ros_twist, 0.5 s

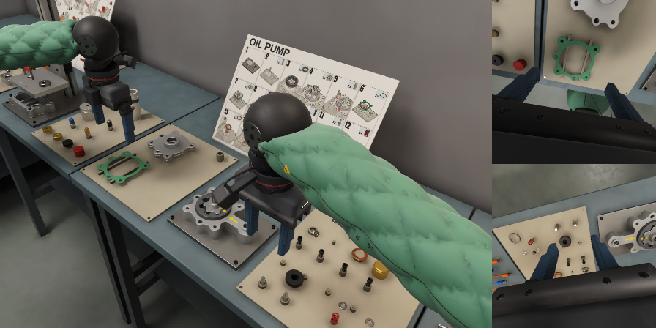R 599 -152 923, 0 0 -100, 0 100 0, 53. L 640 329 908, -1 0 -100, 0 -100 0, 108. Base. Camera 251 -380 1388, 62 50 -61, 64 -77 3

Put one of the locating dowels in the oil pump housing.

right_twist: {linear: {x: 0.000, y: 0.002, z: -0.097}, angular: {x: 0.01, y: 0.00, z: 0.18}}
right_gripper: {position: 0.033}
left_twist: {linear: {x: 0.000, y: 0.000, z: 0.000}, angular: {x: 0.00, y: 0.00, z: 0.00}}
left_gripper: {position: 0.108}
cmd_vel: {linear: {x: 0.000, y: 0.000}, angular: {z: 0.000}}
